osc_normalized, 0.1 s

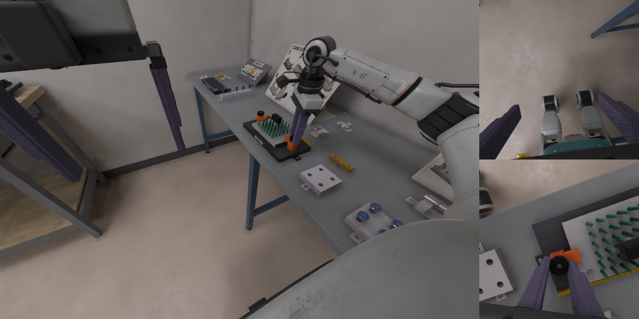R 483 -419 69, 0 -1 -100, 89 -46 1, 29. L 372 30 248, 0 0 -100, 0 -100 0, 128. Base. Head -26 43. Camera 145 -37 402, 66 -32 -68, -44 -90 0

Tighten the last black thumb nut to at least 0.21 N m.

[0.003, -0.001, -0.001, 0.000, -0.004, -0.274, 0.59, 0.000, 0.000, 0.000, 0.000, 0.000, 0.000, -1.00, 0.000, 0.000, 0.000, 0.000, 0.000]
